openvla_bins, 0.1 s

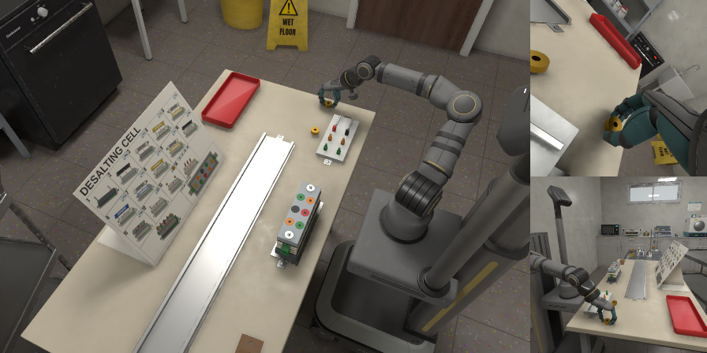R 224 -260 1456, 0 60 80, -87 -39 29, 22, tips 13 21 105, 20 56 105, 6 56 106. Base. Camera 1033, 0 -60 -80

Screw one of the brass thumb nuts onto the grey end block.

128 123 122 129 127 126 20 128 129 128 128 128 128 128 128 128 128 128 128
